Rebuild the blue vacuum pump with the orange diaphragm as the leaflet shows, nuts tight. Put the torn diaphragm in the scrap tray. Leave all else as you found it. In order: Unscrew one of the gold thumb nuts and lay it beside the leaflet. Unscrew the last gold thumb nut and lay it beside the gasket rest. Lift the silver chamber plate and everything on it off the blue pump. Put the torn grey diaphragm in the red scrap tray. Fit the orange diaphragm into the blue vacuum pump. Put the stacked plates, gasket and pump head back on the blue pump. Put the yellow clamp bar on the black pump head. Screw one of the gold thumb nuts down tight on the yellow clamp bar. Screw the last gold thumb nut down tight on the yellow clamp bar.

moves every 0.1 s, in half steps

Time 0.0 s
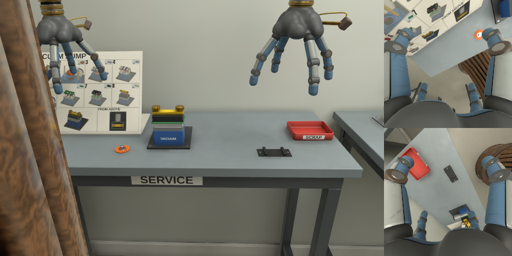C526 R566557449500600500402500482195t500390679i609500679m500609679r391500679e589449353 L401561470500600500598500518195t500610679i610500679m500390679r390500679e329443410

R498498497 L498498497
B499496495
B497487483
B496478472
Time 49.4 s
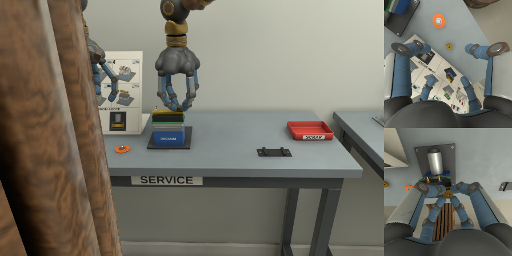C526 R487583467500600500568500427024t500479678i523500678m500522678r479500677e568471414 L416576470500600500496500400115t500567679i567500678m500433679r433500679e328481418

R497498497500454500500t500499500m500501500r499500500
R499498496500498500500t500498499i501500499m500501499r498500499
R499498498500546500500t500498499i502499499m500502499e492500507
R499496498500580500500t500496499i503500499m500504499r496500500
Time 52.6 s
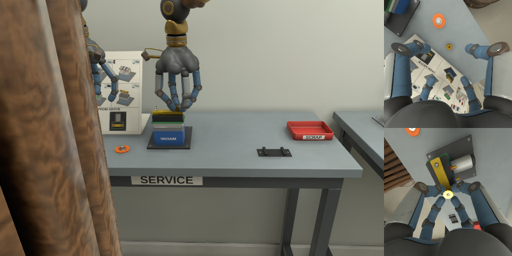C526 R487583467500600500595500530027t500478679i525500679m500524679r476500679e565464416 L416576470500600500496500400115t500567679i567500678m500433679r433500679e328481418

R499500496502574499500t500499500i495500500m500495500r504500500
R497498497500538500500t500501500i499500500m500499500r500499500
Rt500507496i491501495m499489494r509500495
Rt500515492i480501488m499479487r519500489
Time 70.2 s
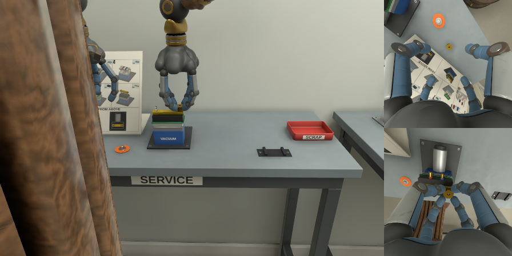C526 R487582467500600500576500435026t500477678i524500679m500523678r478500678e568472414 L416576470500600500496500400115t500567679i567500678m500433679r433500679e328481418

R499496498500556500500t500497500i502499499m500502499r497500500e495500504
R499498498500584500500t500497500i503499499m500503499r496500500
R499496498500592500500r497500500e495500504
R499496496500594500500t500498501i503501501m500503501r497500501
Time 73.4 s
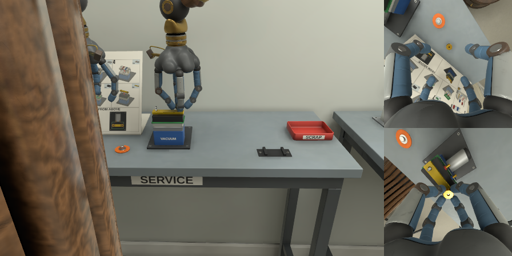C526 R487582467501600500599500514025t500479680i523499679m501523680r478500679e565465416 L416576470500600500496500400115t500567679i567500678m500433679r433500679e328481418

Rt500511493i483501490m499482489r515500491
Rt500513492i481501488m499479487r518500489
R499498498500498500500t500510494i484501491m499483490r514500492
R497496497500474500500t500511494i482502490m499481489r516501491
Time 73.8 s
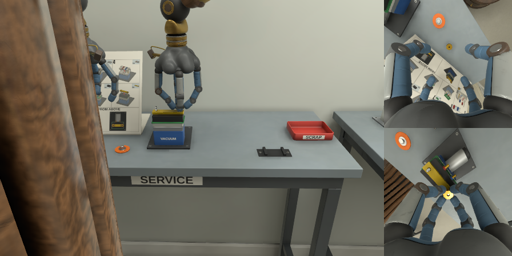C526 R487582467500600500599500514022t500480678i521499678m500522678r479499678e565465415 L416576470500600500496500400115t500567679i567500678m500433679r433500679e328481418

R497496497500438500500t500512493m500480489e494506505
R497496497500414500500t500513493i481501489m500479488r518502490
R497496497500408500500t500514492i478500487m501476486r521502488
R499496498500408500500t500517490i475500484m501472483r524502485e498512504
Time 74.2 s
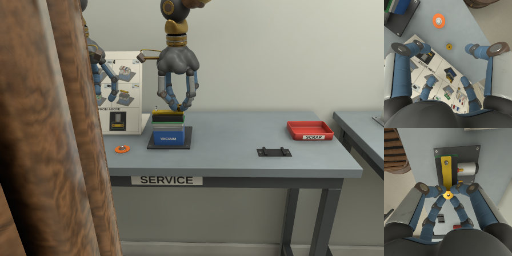C526 R487582467500600500577500563022t500480678i521500678m499522678r479499678e566466415 L416576470500600500496500400115t500567679i567500678m500433679r433500679e328481418

R499496498500408500500
R497496497502408499500i475500484r524503485e492506507
R497496497500408500500
R496496498500408500500e498512504
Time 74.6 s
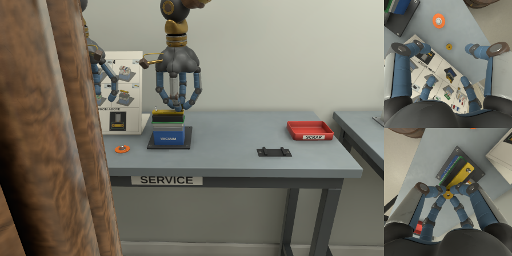C526 R487582467500600500518500598021t500480678i520500677m499521678r479498678e566467415 L416576470500600500496500400115t500567679i567500678m500433679r433500679e328481418

R496496498500408500500
R496496498500408500500e492506507
R496496498500408500500
R496496498500408500500r524504485e494506505
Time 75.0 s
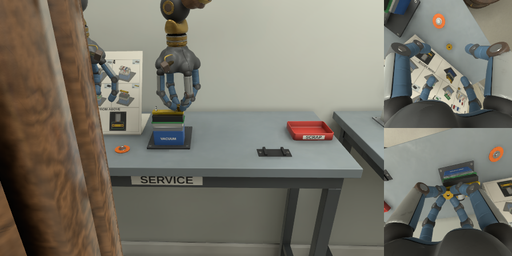C526 R487582467500600500442500582021t500480678i520500677m499521678r479498678e567468415 L417576470500600500496500400115t500567679i567500678m500433679r433500679e328481418

R496496498500408500500
R496496498500408500500e498512504
R496496498500408500500e498510504
R496496498500408500500i475500485m502473483r524505485
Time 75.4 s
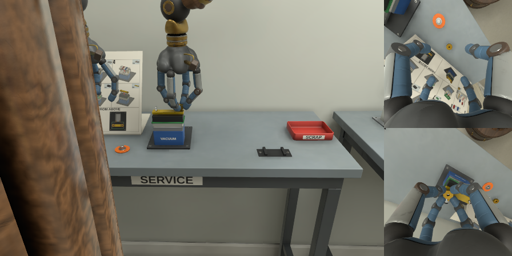C526 R487582467500600500403500525021t500480678i520500677m499521678r480498677e567469415 L417576470500600500496500400115t500567679i567500678m500433679r433500679e328481418

R495496497500408500500e495506504
R495496497500408500500
R495496497500408500500e494504505
R495496497500408500500
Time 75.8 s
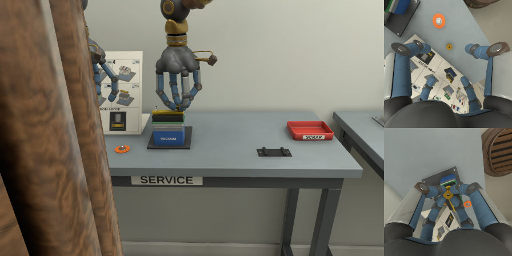C526 R487582467500600500407500464021t500480678i521499678m500521678r480499677e567470415 L417576470500600500496500400115t500567679i567500678m500433679r433500679e328481418

R496496495500408500500e494506505
R496496495500408500500
R496496495500408500500e500510503
R496498495500408500500i474503484m499472483e498510504
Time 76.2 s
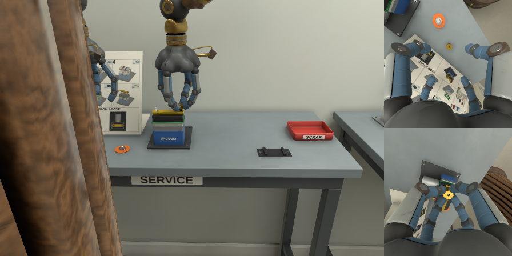C526 R487582467500600500461500408021t500480678i521498678m502521678r480501677e568470415 L416576470500600500496500400115t500567679i567500678m500433679r433500679e328481418

R496498495500408500500e494504505
R496500495500408500500
R497498497500408500500e495508504
R499498496498408501500i474505484m498472483r523501486
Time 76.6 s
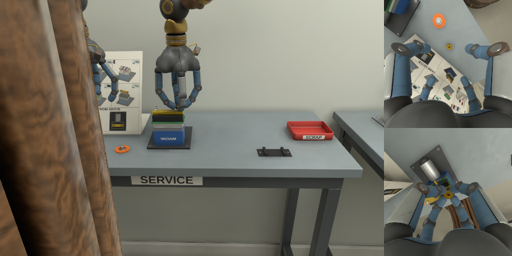C526 R487582467500600500530500405021t500481678i521498678m501521678r480501677e568470415 L416576470500600500496500400115t500567679i567500678m500433679r433500679e328481418

R499498496500408500500e500510503
R497498497500410500500
R497498497500440500500e494504505
R499498496500478500500
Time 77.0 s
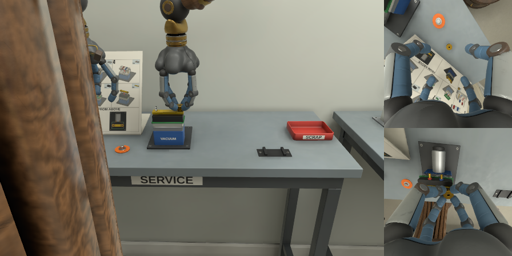C526 R487582467500600500574500433021t500481678i521499678m501522678r480500677e568471415 L417576470500600500496500400115t500567679i567500678m500433679r433500679e328481418

R497486497
R497476497t500515491i477504486m499474484r520501488
R499470496
R499470496t500511494i482505490m499479488r514501492
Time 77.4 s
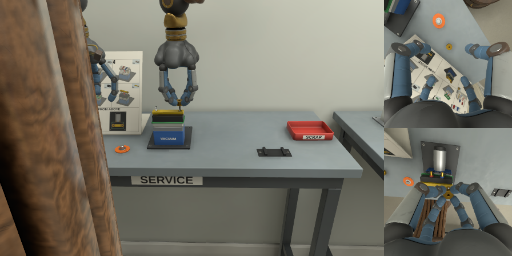C526 R487578467500600500574500433021t500481677i521500678m500522678r480500677e568469414 L416576470500600500496500400115t500567679i567500678m500433679r433500679e328481418

R499480498r515502492
Ri482503490
hold
R499498498
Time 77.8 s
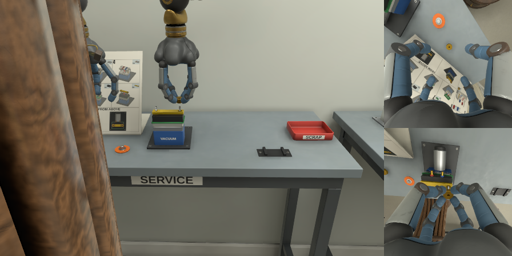C526 R487576467500600500574500433022t500481678i521501678m499522678r479499677e569468413 L416576470500600500496500400115t500567679i567500678m500433679r433500679e328481418

hold
hold
R509500498500502500500i482501490m502478487r516504491 L510496496
R524504498500506500500 L526496496
R548510498500512500500e521502482 L549494495e543500519
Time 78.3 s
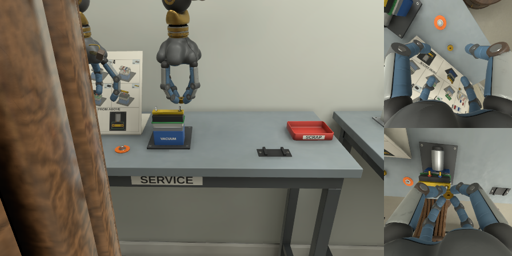C526 R489577467500600500573500432022t500481678i521501678m500522678r479500677e570468412 L419576469500600500496500400115t500567679i567500678m500433679r433500679e331481419

R570516498500516500500e533504471 L570490495e559498523
R587518499500520500500e540510463 L590486494e574502531
R597522498500522500500e543512458 L598488492e583506531
R598522497502524499500e543512455 L600488493e587506528
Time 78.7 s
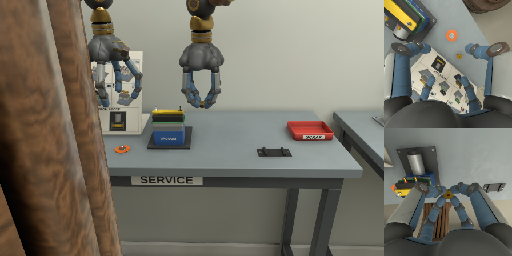C526 R508581467500600500562500422022t500481678i521500678m500522678r479500677e579469403 L438574469500600500496500400115t500567679i567500678m500433679r433500679e345481425

R597522496502524499500e540516458 L600486493502502499500e591506519
R595526497500524500500e534518460 L598486492e589506521
R591532498500524500500e528524468 L597486493e593506512
R582546497502522499500e523534475 L595492494e593510507
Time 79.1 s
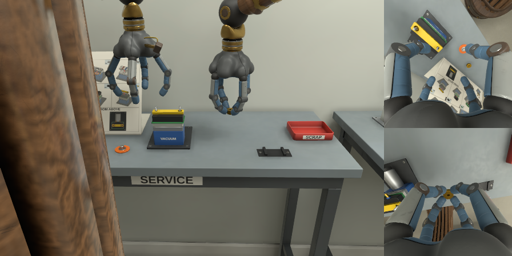C526 R529588467500600500547500412022t500481678i521500678m500522678r479500677e588472393 L460571468500600500495500400115t500567679i567500678m500433679r433500679e365481429

R570562498502522499500t500512493i479503488m500475485r518504490e517544483 L590504494e595516505
R548572498502522499500t500511494i481503489m500476486r517504491e507552496 L571530494e576528506
R530576498502520499500t500513493i478502487m500473484r519504489e500554506 L549556495e558540500
R511562498502514499500t500515491i476502485m501471481r522504487 L521578497e538552499
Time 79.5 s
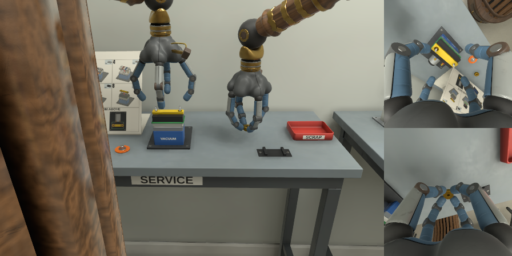C526 R541604467500600500532500405022t500481677i521501678m500522678r479500677e591482390 L477578467499600500495500400115t500567679i567500678m500433679r433500679e381486429

R499542498502508499500t500512493i480502488m501476486r518503490 L504586499e520556496
R497528497t500504498i493501497m500492496r506501497 L497578497e515548495
R497518497t500499500i501500500m500501500r499500500 L496562495t500497500i497500500m500503500r503500500e512540495
R499510496t500498500i501500500m500501500r499500500 L499544496t500492500i492500500m500508500r508500500e513528497
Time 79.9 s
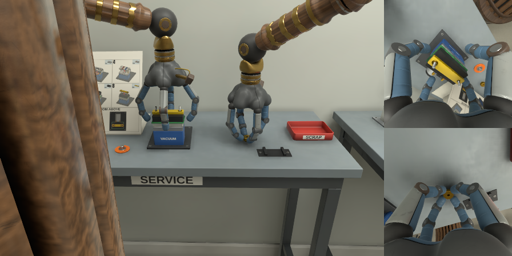C526 R541612467500600500528500404024t500480678i522501678m500524679r478500678e590487391 L478595467500600500495500400114t500567679i567500678m500433679r433500679e384496428

Rt500498500i502500500m500501500r498500500 L497528497t500488500i488500500m500512500r512500500e511520498
Rt500498500i502500500m500501500r498500500 L497512497t500488500i488500500m500512500r512500500
Rt500495500i505500500m500505500r495500500 Lt500488500i488500500m500512500r512500500
Rt500494500i505500500r495500500 Lt500488500i493500500m500512500r499500500
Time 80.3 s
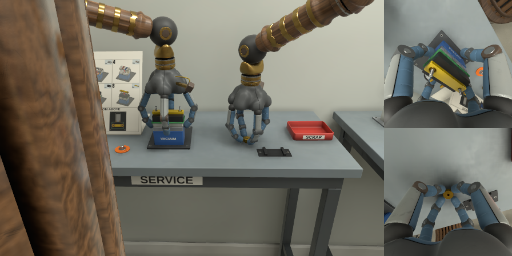C526 R542612467500600500528500404030t500476678i525500678m500526679r475500678e590487391 L478599467500600500495500400086t500552679i556500679m500447679r444500679e385498428

Rt500495501r496500501 Lt500488500i501500500m500512500
R499498498 Lt500488500m500512500
R499496498i501500501 Lt500489500m500513500
R499490498t500499500 Lt500500499i493500498m500503498r505500499
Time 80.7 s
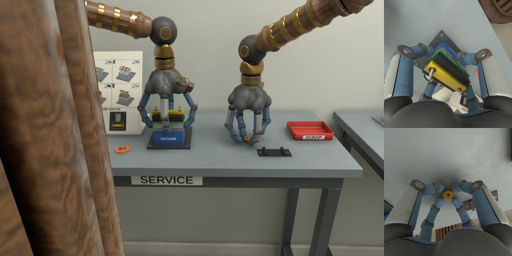C526 R542612467500600500528500404038t500471679i528500678m500529679r471500679e590487391 L478599467500600500495500400055t500536679i557500679m500461679r442500679e385498428

R497480497i501500500 Lt500497497i483500496m500508495r515500497
R497468497 Lt500489493i473500492m500517490r525500493
R499460498 Lt500485492i468500489m500523488r530500490
R499464498 Lt500487494m500521490r530500490
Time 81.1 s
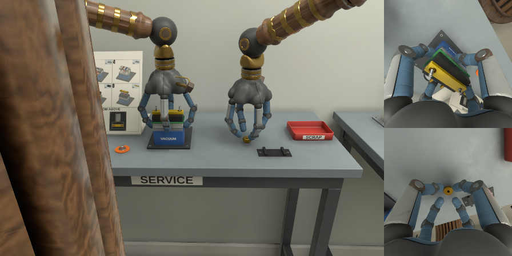C526 R542606467500600501528500404039t500471679i529500678m500529679r471500679e591484390 L478599467500600500495500400051t500535676i554500678m500465676r445500678e385498428

R497476497
R497488497
hold
Lr530499490
hold
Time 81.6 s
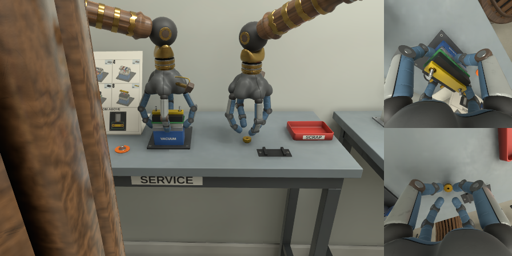C526 R542603467500600500528500404039t500471679i529500678m500529679r471500679e591482389 L478599467500600500495500400050t500535676i554501678m500465676r445500678e385498428

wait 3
L499494498
hold
L497494497
L497494497
hold
hold
R497490497 L500488497
R497482497 L500480497t500488495i468498489m500520491
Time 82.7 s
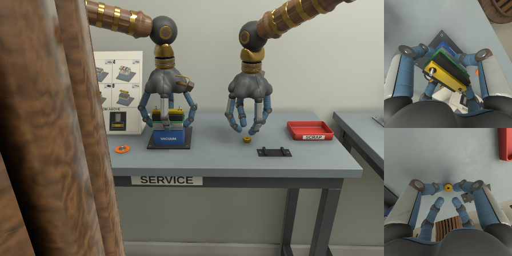C526 R542602467500600500528500404039t500471679i529500678m500529679r471500679e591482389 L478598467500600500495500400050t500535676i554501678m500465676r445500678e385497428

R499472498 L500472497
R499466498e495484507 L500464497
R497470497e494482508 L499458498
R497480497500508500500 L497454497
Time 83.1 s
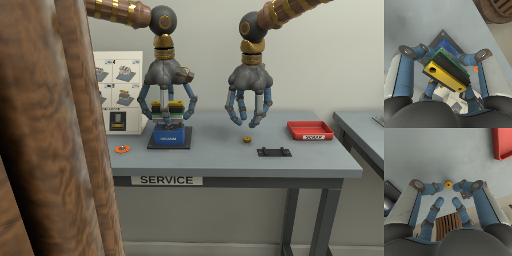C526 R541597467500600500528500404039t500471679i529500678m500529679r471500679e591477389 L478591467500600501495501400050t500535676i554500678m500465676r445500678e384494429

R499490496500542500500 L497454497
R500494497500576500500e497504505 L497452497
R499498498500590500500 L496454498
R499496498500594500500e495510507 L496454498e504476499
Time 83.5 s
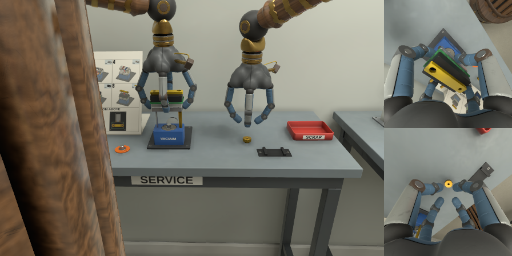C526 R542596467500600500472500404039t500471679i529500678m500529679r471500679e592477388 L478581467500600501495501400050t500535676i554500678m500465676r445500678e382489429

R497496497500594500500e497504505 L497460497
R497498497500594500500 L497470497
R497498497500594500500e497506505 L497484497
R499498498500594500500 L499490498
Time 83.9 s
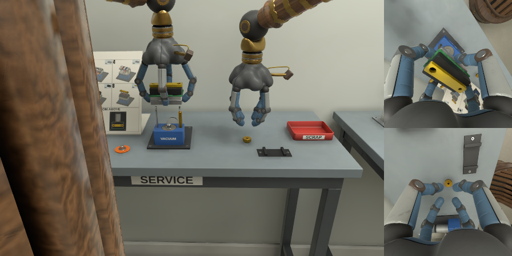C526 R542596467500600500415500447039t500471679i529500678m500529679r471500679e592477388 L478577467500600501495501400050t500535676i554500678m500465676r445500678e381486429

R499498498500594500500e497504505
R497498497500594500500 L497496497
R497496497500586500500
R497496497500554500500e497506505
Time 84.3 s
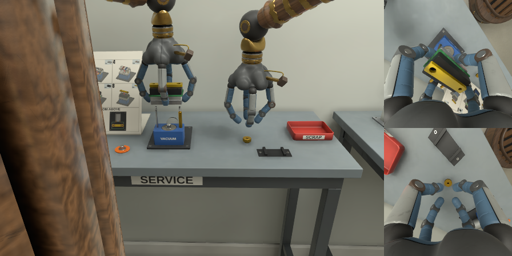C526 R542596467500600500401500510039t500471679i529500678m500529679r471500679e592478388 L478577467500600500495500400050t500535676i554500678m500465676r445500678e381486429

hold
hold
hold
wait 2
L497498497
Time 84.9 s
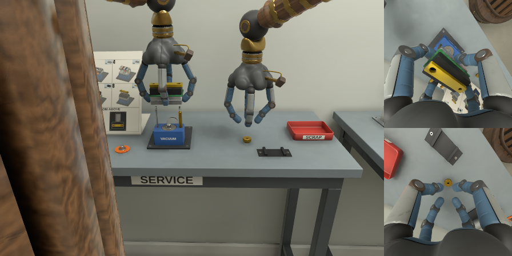C526 R541596467500600500401500513039t500471679i529500678m500529679r471500679e592477388 L478577467500600500495500400050t500535676i554500678m500465676r445500678e381486429

hold
hold
hold
R497484497502504499500t500504500i496500500m500494500r505500500 L490494498
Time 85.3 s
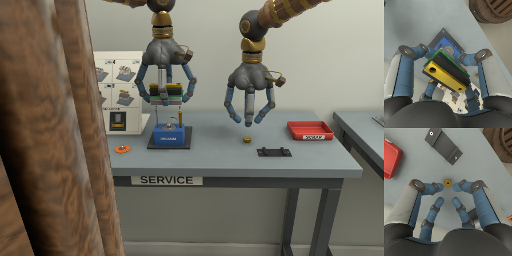C526 R541595467500600500401500513039t500471679i529500678m500529679r471500679e592477388 L477577467500600500495500400050t500535676i554500678m500465676r445500678e381486429

R495468497502508499500 L479494500
R485442497500516500500t500504500i496500500 L459494501t500489495i468500489m501519491r531498490e474494501
R468424496500522500500t500502499i496500499m500495498r504500498e494482508 L442494503e457494500
R441426499500526500500t500508496i488500494m500487493r513500494e480460523 L422494507e440498501
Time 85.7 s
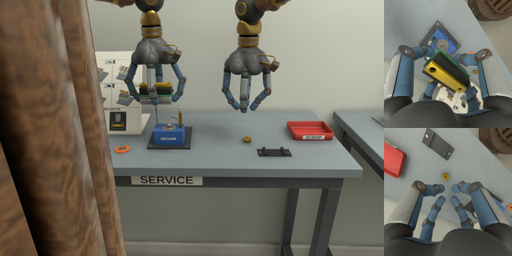C526 R537582467500600501404500527026t500476678i524500678m500522678r477500678e592471387 L468577468500600501495501400050t500535676i554501678m500465676r445500678e374485429

R414446498498528501500t500501500i498500499m500498499r502500499e464458541 L406496510e427500495
R397468500499528498500t500505498i492500496m500492496r508500496 L394496512e418496491
R390488498499528498500t500510495i486500492m500486492r514500492 L390494513e417494487
R390496498500528500500t500497502i505500503m500507503r494500503 L390494513e420498484
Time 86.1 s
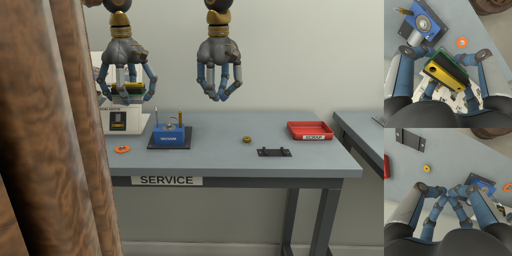C526 R517577467501600500410501545009t500483675i514500673m500512673r488500673e583464398 L448577471501600501495501400048t500534676i554500678m501467675r445498678e354483427

R388498496500528503500t500493504 L390494510m499515494r531501489e422496480
R388498496500530503500 L390494510r531502489e425494478
R391498496500530500500 L390494510t500496498i470500488m500502500r529505489e428496475
R395496498500526500500 L389494512e427500471
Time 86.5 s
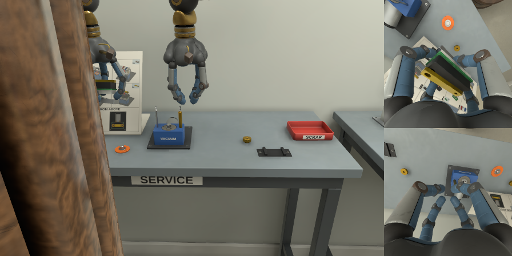C526 R491577467501600500424501566027t500476679i523500678m500523678r477500678e571465411 L421576475501600501495501400035t500529674i551500678m500475673r448497678e336481421

R405498497501522502500 L389496512r529505489e431504470
R432496498501516502500 L393494511r529505489e440496470
R461498497500510500500 L402496508r529505489e450494472
R482498497501506502500 L419496507r529505489
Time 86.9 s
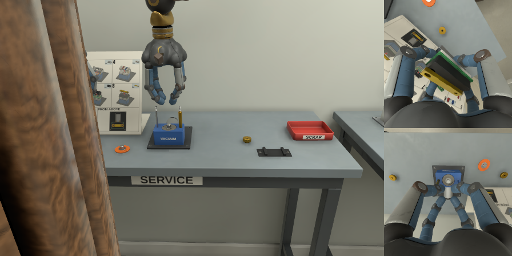C526 R477577467501600500432501574028t500476679i524500678m500524679r477500678e561466419 L398577477501600501495501400036t500530674i551500678m500474673r448499678e320480414

R496496498501502502500 L437492507r529505489
L459494504i469501488r529505489
L476496503i469502487m499502499r529505489
L489496499t500496499
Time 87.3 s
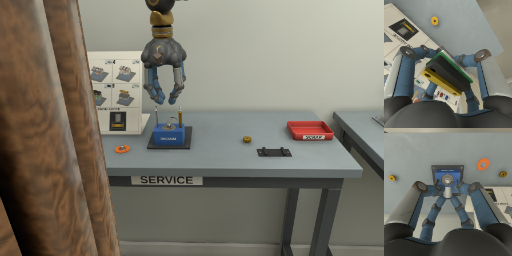C526 R477577467500600500433500574028t500476679i524500678m500524679r477500678e561466419 L390576479501600500495500400036t500530674i551499678m500475673r448499678e314481410

Lr529505489
Li469502487
Lt500495498m500501500r529505489
L500496497i469503487
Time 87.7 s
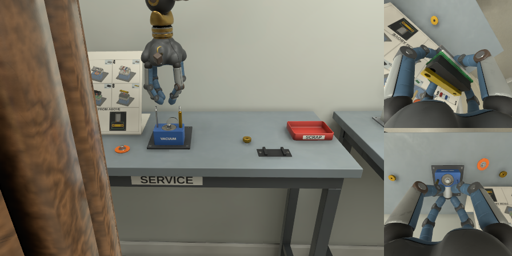C526 R477577467500600500433500574028t500476679i524500678m500524679r477500678e561466419 L390576479500600500495500400037t500531675i551500678m500474674r448500678e314481409

hold
L502496499
L502496499
Lr530506489
Li469503487m500500499r530506488
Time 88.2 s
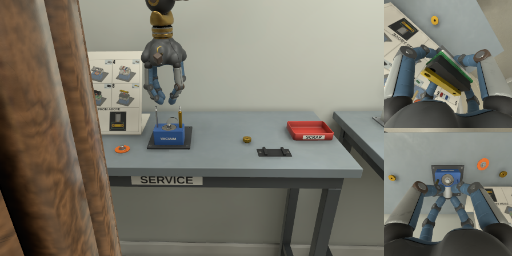C526 R477577467500600500433500574028t500476679i524500678m500524679r477500678e561466419 L390576479500600500495500400037t500531675i551500678m500474674r448500678e314481410

R500498497 Lt500494497m500499500r529506488
hold
R500504497
R500512497
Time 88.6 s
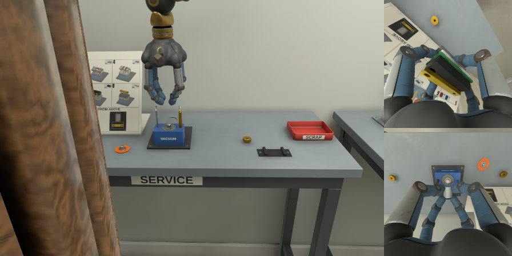C526 R477578467500600500433500574028t500476679i524500678m500524679r477500678e561466419 L390576479500600500495500400038t500531675i551500678m500473674r448501677e314481410

R500528497
R500548497 Li469504486
R500560497e491542513
R503558497e488538513
